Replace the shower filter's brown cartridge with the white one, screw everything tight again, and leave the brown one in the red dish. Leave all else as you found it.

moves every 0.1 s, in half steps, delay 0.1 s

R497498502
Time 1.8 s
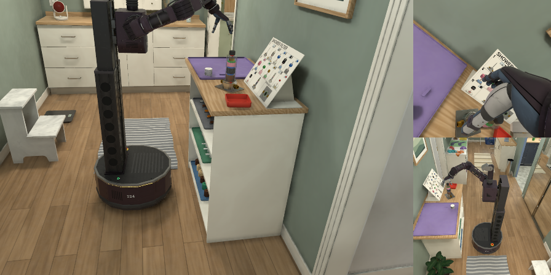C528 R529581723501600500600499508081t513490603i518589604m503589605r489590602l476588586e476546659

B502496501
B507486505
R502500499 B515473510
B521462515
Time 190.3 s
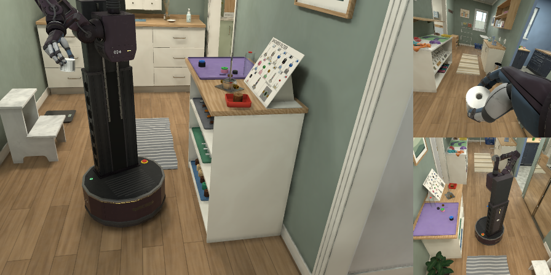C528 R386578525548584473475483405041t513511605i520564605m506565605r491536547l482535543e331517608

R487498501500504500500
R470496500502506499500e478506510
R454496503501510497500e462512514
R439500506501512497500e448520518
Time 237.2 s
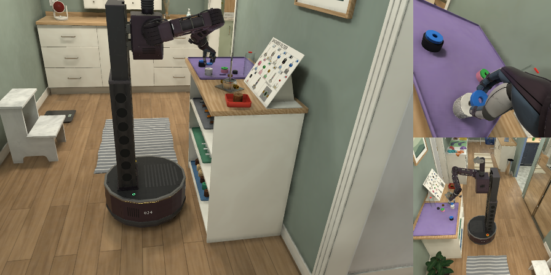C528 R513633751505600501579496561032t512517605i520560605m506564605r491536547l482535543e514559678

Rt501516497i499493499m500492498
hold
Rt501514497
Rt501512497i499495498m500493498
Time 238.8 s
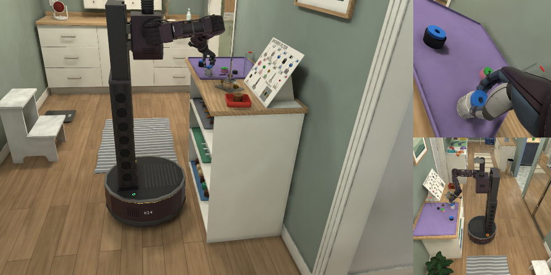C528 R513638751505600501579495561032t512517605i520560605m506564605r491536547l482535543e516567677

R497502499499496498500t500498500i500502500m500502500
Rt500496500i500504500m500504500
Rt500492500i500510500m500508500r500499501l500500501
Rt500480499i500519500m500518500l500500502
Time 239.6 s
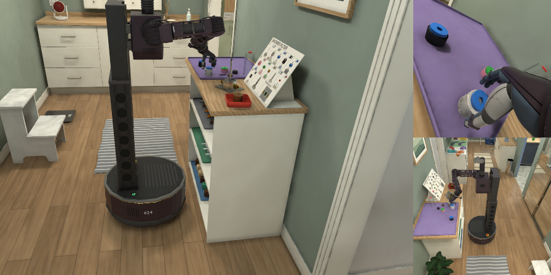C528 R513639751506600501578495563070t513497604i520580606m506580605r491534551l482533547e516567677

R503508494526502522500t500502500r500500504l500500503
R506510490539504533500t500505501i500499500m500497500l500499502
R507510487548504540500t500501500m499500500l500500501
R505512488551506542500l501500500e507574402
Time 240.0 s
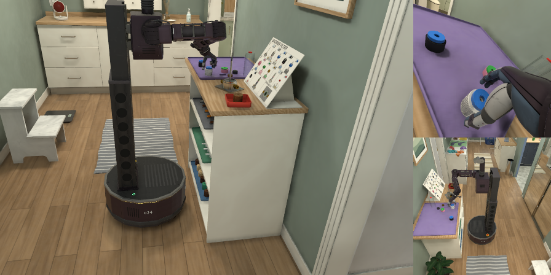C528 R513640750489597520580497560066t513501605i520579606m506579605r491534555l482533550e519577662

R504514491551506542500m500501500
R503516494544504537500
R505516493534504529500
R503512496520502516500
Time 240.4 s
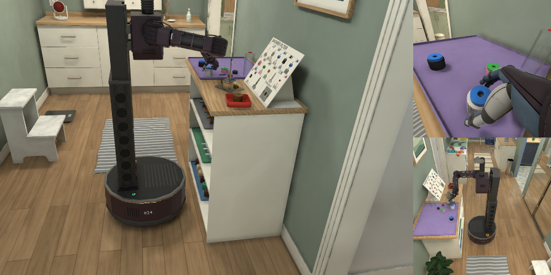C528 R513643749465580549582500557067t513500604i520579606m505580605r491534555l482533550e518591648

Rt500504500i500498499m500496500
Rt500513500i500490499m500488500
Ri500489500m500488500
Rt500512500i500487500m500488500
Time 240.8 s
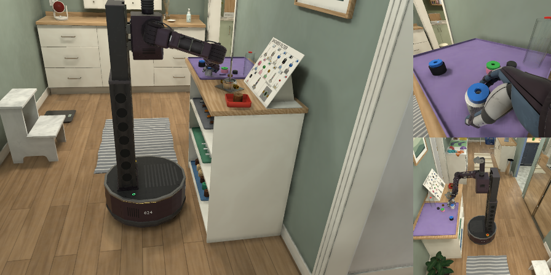C528 R513644749462575554582501557054t513506605i520573605m506573605r491534555l482533550e517593646

Rt500511500i500487500m500488500
Rt500505500i500498500m500498500
Rt502530492i499489498m499488496r500500498l500500499
Rt506550478i498479494m499479491l500500498
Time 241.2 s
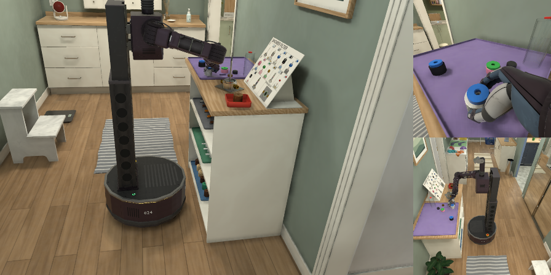C528 R513644749462575554583501556043t513510605i520566606m506566606r491534555l482533550e517593646

Rt507555469i497472491m499473488r500500497
R498494501t507552471l501500498
R498488501t508554468i496468489m499468486r500500498l501500498
R500480500r500500498
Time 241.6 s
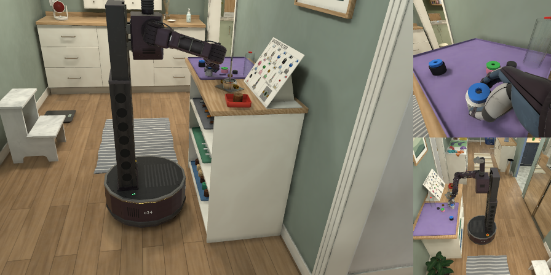C528 R513643749462575554582501557040t513514604i520566605m506567605r492534553l482533547e517593646

R500476500r500500498l500500498
R498480501t505553468m503471487r500500498l500500498
hold
Rt497552469m504474488r500500498l500500498
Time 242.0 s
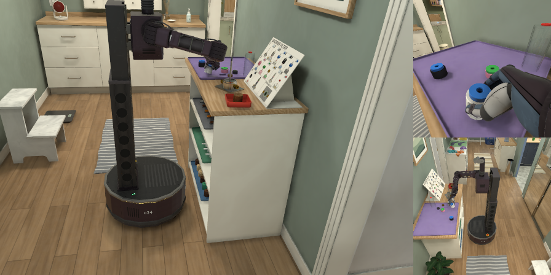C528 R514639749462575554583501556038t521515604i512566605m501563605r492534550l482533545e518590645

hold
Rt495552470r500501498l500501499
Rt498553468i505466488m507473487
hold
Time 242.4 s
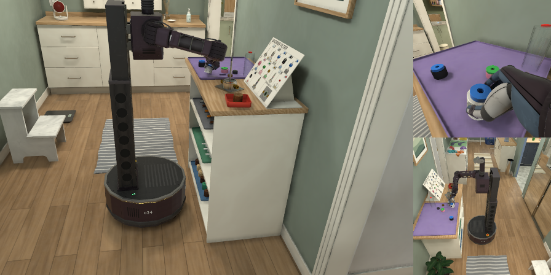C528 R514639749462575554583501556038t518514604i511566605m497563604r492534548l482534543e518590645

R497500504t498554468i503466488m507472487r500501499l500501499
Rt501552470i494478493m508469486
Rt503541479i495499500m508466487r500501499
Rt500469515i502520508m500507504r500499505l500498504
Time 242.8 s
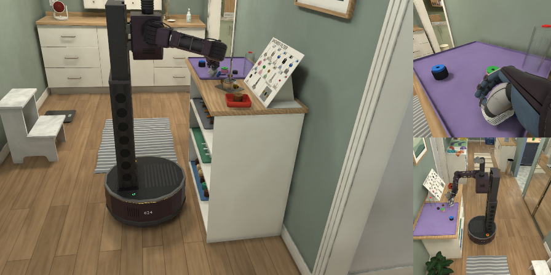C528 R513639749462575554582501557000t510556586i518538597m506548599r492535547l482535543e518590646

Rt501465518i502518507
Rt499467517
Rt503481507m498504502l500500502
Rr500500502
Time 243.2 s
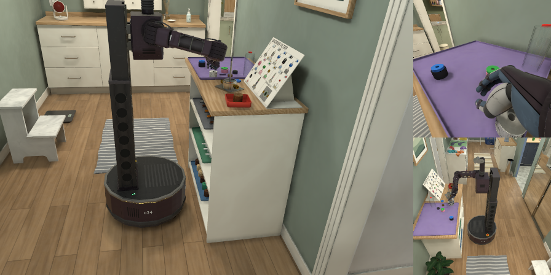C528 R514639749462575554583501556020t510525603i520557605m506557605r492534552l482533547e518590646

Rl501500501
Rl501500501
R498490501r500500502l500500501
R498500501l500500501
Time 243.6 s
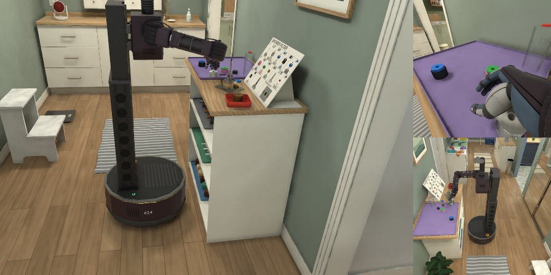C528 R514639749462575554583501556024t513521605i520557605m505558606r492534554l482533548e518590646

Rl500500501
Rl500500501
Rl500500501
hold
Rt500498500i500503501m500502500
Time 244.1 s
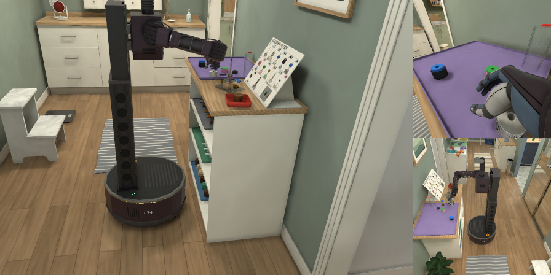C528 R514639749462575554583501556024t513521605i520557605m505558606r492534555l482533549e518590646

R497488502t500491500i500509501m500508500
R499472503t500498500i500503500m500503500
R504462507486502492500t500488500i500511500m500511500
R510464510467504477500t500499500i500501500m500502500
R515474515446506464500t500488500i500512500m500511500
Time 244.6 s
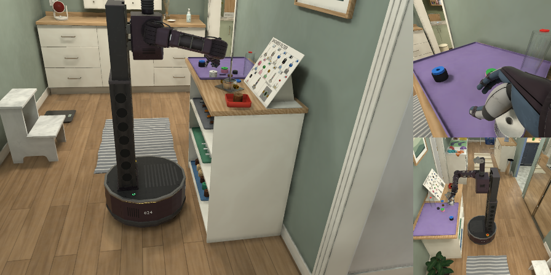C528 R515634749465579550583501556040t512513605i520566606m505566606r492534555l482533550e519581650

R520486519434508456500t500499500i500500499m500501500e492382621
R522494520434510456500t500491499i500508499m500508499e478400629
R526498518439508461500
R518498513459506472500t500495500
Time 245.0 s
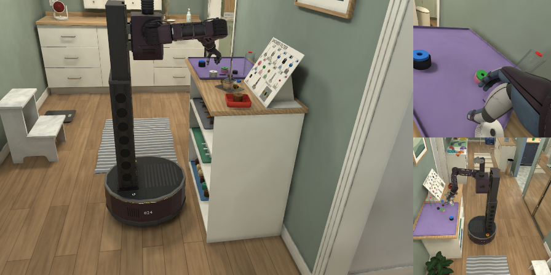C528 R520632751492599514586500551053t512507605i520572605m505572605r492534555l482533550e516563673

R507500505481502486500
hold
R499500498
hold
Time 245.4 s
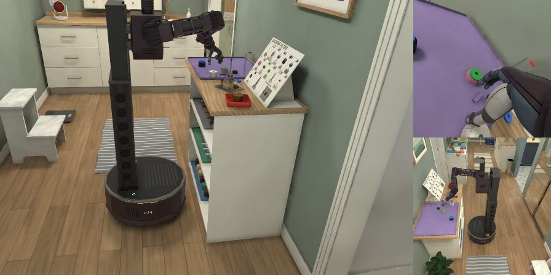C528 R522632751501600500587499549060t512503605i520575605m505576605r492534555l482533550e515561678

R503500498500504500500m500499500
R521502484500514500500
R538502470500528500500t500501500i500498500
R547502465502548499500t500508500i499495500m500496500r500500499
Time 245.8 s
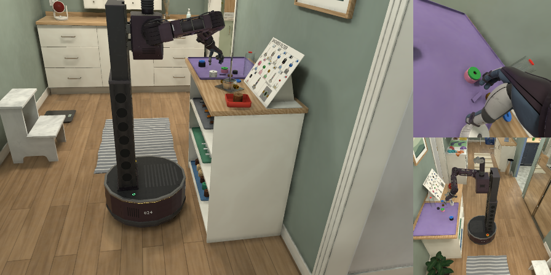C528 R525633749501600500590499544059t512503605i520575605m505575605r492534555l482533550e515561676

R545502466503562498500t501500500i500498500m500499500r499500500e498502508
R541504470503570498500t500500499i500501500e495504519
R538502474503572498500i500501500m500500501r500500501
R537504472503574498500e492508527
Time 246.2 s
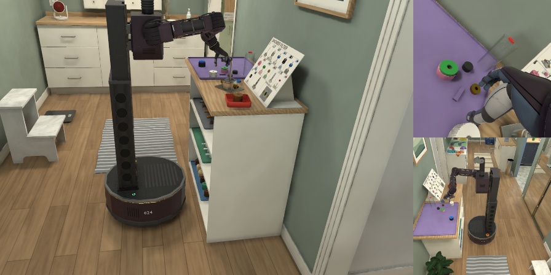C528 R534633742502600502600498503056t513505604i520573605m505574605r491534555l482533550e515563678

R535504472502572499500t500501500m500499500e484486537
R535506472502572499500e477476545
R535504472503572498500i500499500e477480545
R535506472503572498500e477490545
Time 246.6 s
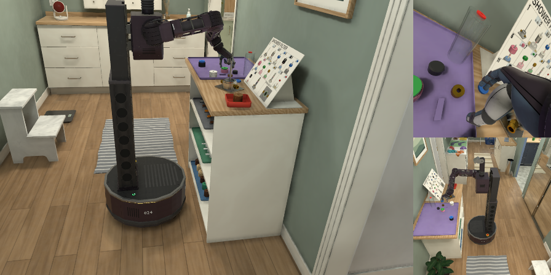C528 R541635735503600503589498454055t513506604i520573605m505573605r492534556l482533550e511560686

R540508469503570498500t500502500i500498500m500499500e478498542
R551516460502560499500e488514527
R558522456502546499500t500503500e500530509
R547532462500524500500t500501500m500498500e509540495
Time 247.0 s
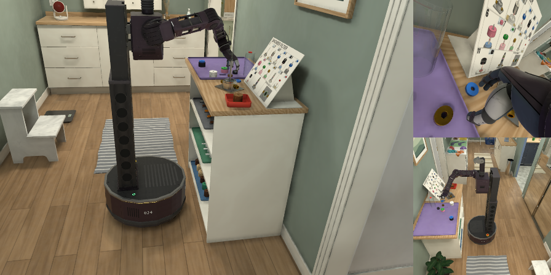C528 R550637728505600503559499419052t513507604i520571605m505572605r492534556l482533550e509562691

R531532473m500499500e510536490
R514520488e507522492
hold
hold
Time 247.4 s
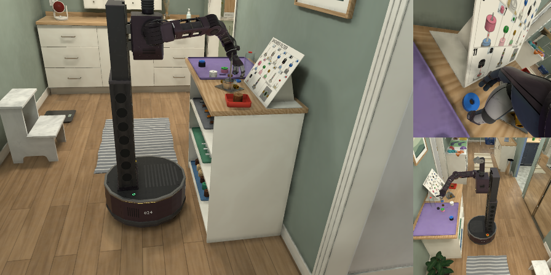C528 R556643723505600503554499416050t513508604i520571605m505571605r492534556l482533550e511568690

R500512500497488504500t500499500
R503526498493480508500e506528490
R503532498495482507500e508536493
R500528500e505530493
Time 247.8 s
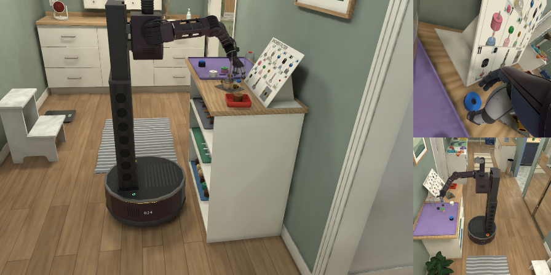C528 R557646723502600500561499421051t513508604i520571605m505571605r492534556l482533550e511572689

R497520502
R497512502
R497508502
R498502501
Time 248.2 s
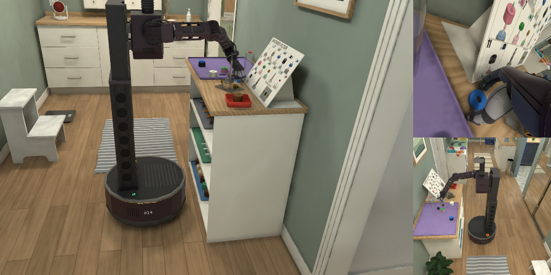C528 R557650723501600500562499422051t513507604i520571605m505571605r492534556l482533550e512575689

hold
Rt500506500i500494500m500494500
Rm500490500
Rm500493500
Rt500505500i500495500m500495500
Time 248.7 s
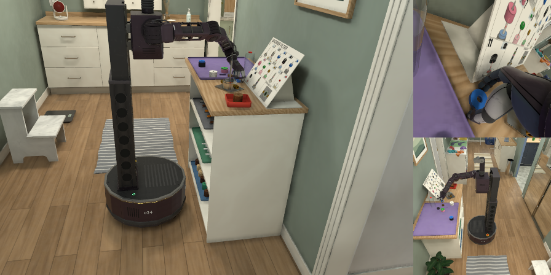C528 R557650723501600500562499422041t513512604i520566605m505565605r492534556l482533550e512575689

Ri500495500m500497500
Rt500504500
Ri500499500r500500499
Rt501513498i499497499m500494498r500500498l501500499
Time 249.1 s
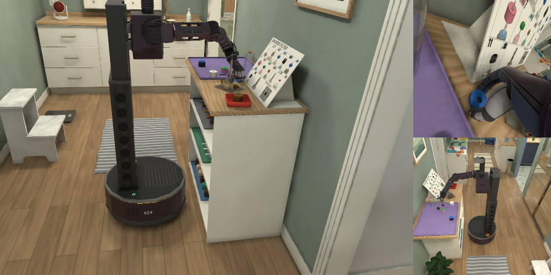C528 R557650723501600500562499422036t513514604i520562605m505563605r492534556l482533550e512575689

Rt501521496i499493499m500490497l501500498
Rt501521495i499491499m500489497r500500497
Rt501522494i499489498m499487496l501500498
Rm499486496r500500498l500500498
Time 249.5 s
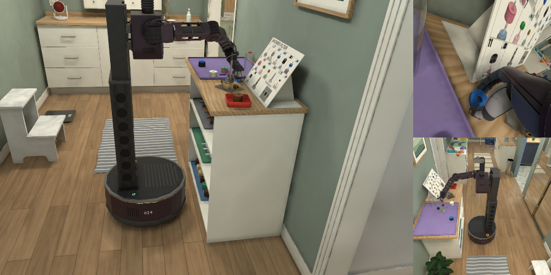C528 R557650723501600500562499422033t513517604i520561605m505563605r492534553l483533548e512575689

R497496499r500500498
R497488499r500500498l500500498
R500476500
R500466500t501521495m500488497r500500498l500501498e498470501
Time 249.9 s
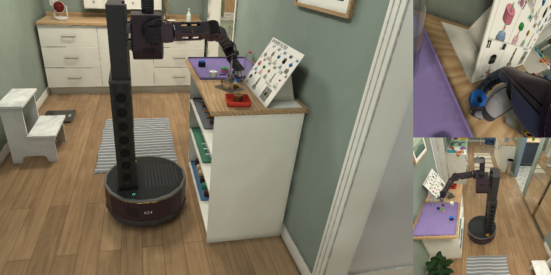C528 R557648723501600500562499422032t513516604i519561605m505562605r492534551l482533545e512573688

R498460501t500520495i499491498r500500498e497462502
R497470499t500518496m500489497l500501498
Rt500516496i500493498m500490497r500501498
Rt500514497i500494499m500491497l500501499
